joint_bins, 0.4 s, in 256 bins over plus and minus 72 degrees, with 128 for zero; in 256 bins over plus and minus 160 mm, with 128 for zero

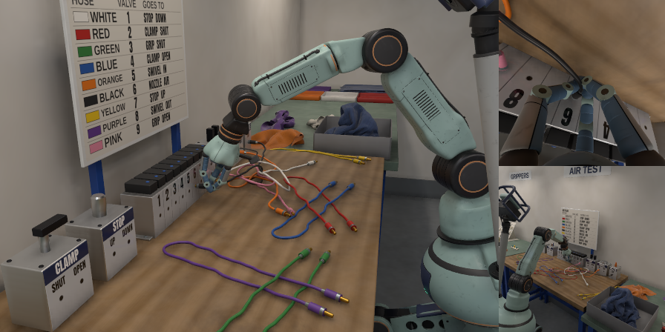R joints -19 19 84 -18 41 -60, 613 161 48, 43 -1 -90, 1 100 0, 12, tips 0 -13 145, 9 -12 146, 14 3 141. Torso joints 73. Base. Camera 179 1203 461, 28 -91 -30, -96 -29 -1

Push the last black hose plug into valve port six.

128 128 128 128 128 128 23 128 90 143 164 149 160 101 143 153 128 128 128 128
